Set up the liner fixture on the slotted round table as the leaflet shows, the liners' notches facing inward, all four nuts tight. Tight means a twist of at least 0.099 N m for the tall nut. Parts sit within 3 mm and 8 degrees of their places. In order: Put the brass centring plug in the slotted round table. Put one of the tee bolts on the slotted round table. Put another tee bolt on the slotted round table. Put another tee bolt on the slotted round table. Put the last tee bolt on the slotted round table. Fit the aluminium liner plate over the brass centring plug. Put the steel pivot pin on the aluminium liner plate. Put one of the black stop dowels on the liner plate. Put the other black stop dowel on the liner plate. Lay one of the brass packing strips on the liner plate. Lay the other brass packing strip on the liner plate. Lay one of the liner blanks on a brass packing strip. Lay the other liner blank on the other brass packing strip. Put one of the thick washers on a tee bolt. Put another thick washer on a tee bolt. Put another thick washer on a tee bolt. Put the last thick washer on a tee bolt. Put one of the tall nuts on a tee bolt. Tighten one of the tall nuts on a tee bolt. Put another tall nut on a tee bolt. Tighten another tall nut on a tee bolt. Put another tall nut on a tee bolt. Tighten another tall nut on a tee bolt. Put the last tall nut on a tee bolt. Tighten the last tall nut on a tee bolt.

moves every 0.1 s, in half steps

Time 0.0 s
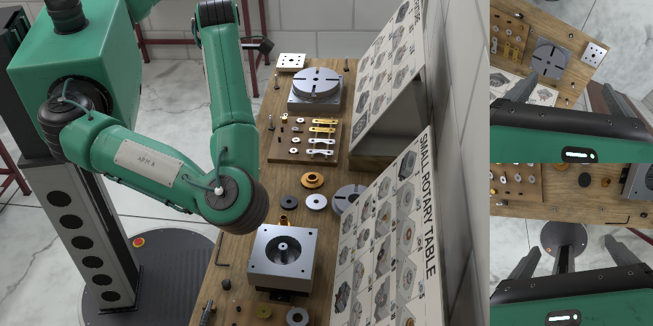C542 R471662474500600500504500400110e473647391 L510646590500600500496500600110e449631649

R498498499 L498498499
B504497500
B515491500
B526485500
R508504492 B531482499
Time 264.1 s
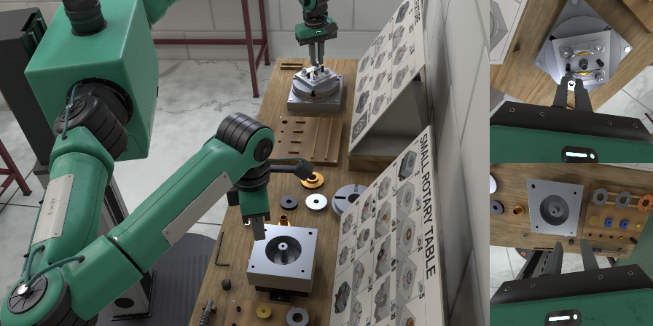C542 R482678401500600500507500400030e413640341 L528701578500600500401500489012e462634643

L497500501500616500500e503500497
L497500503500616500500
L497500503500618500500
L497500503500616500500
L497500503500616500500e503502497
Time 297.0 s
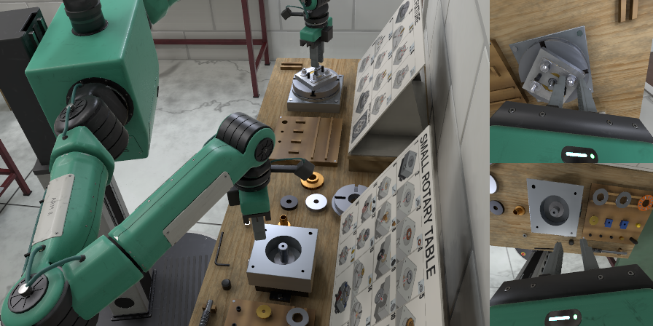C542 R482678401500600500507500400030e413640341 L529701578500600500557500582020e462633643

L496492500500412500500
L498498499500392500500e503496497
L498498499500388500500
L498498499500388500500
L497500501498388499500e501496498
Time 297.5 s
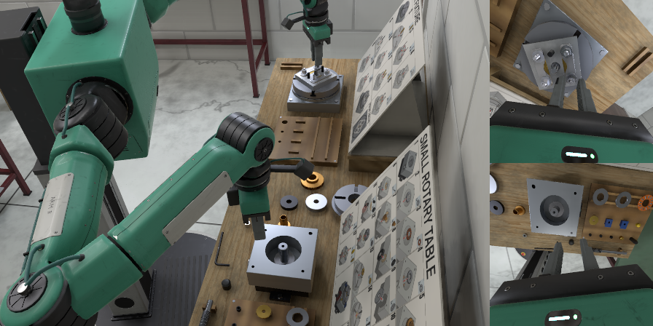C542 R482678401500600500507500400030e413640341 L528700578500600500478500597020e462633643

L497498501498386499500
L497496501500386500500
L497500501500386500500
L500504500500396500500e503496497
L499510502500434500500
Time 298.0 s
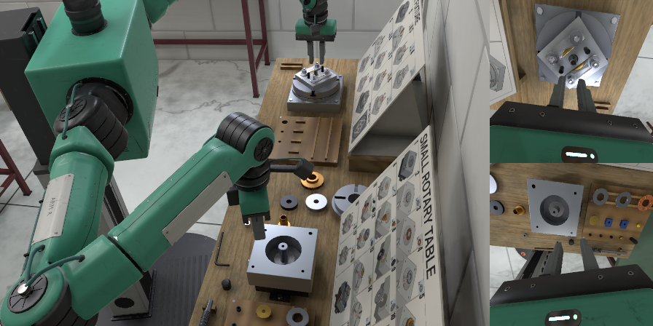C542 R482678401500600500507500400030e413640341 L528700578500600500404500529020e462632642

L497514501500476500480
L497510501
hold
L497502501
hold
hold
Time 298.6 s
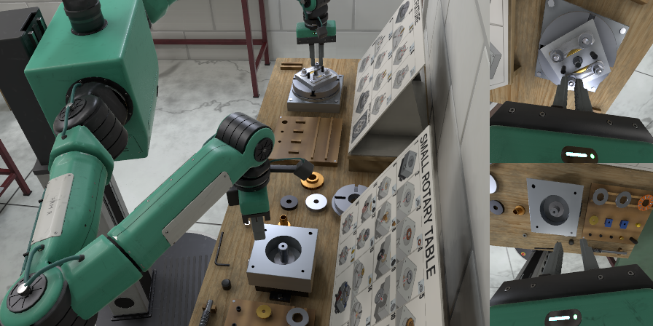C542 R482678401500600500507500400030e413640341 L528702578500600500401500510012e463632642

L498502499500546500500
L498502499500592500500
L498502499500612500500e503500497
L498500499500606500500
L497498501500486500500
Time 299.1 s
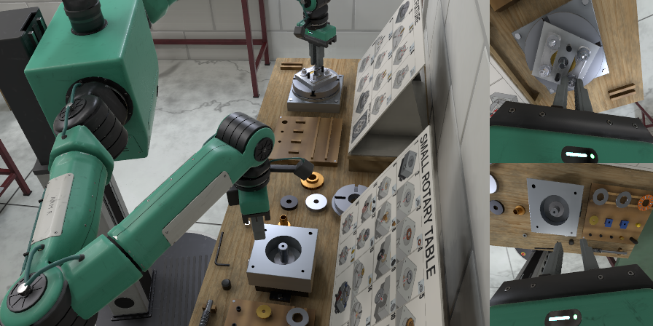C542 R482678401500600500507500400030e413640341 L528702577500600500431500572012e463632642

hold
hold
hold
hold
L498498499500500500514
L498498499500500500504
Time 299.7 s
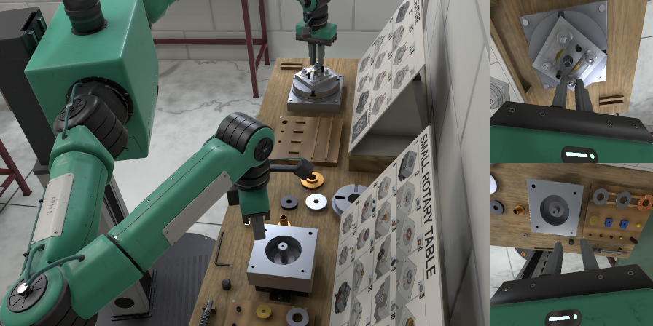C542 R482678401500600500507500400030e413640341 L528702578500600500415500553023e463633642

L500496500
L501482498
L498468495500500500514
L485464474500496500500
L473470447500492500500
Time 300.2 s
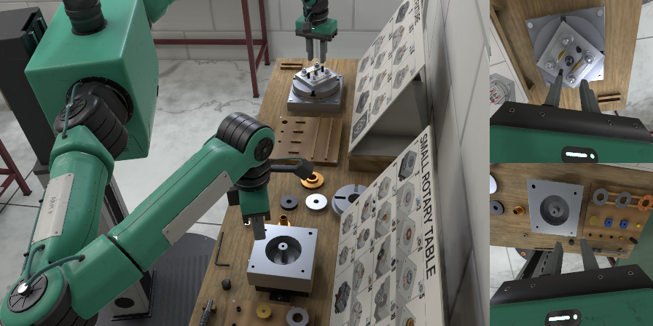C542 R482678401500600500507500400030e413640341 L528697575500600500415500552030e463631642

L462486421500480500500
L458500404500468500500
L454510398500462500500e544488453
L452510399498458499500
L450512403498456499500
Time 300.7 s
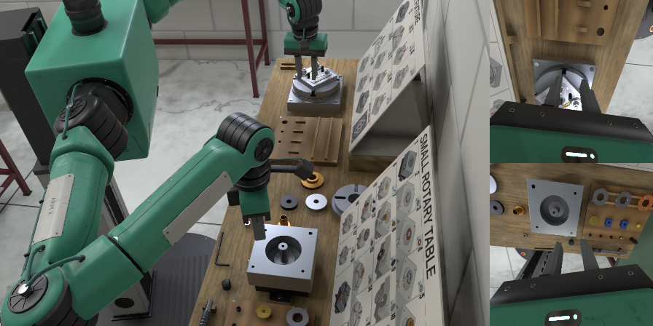C542 R482678401500600500507500400030e413640341 L519697553500600500405500530030e473628631

L450514403500456500500
L453516402500456500500
L454516398498456499500
L454516398498456499500e547500416
L453516402500458500500
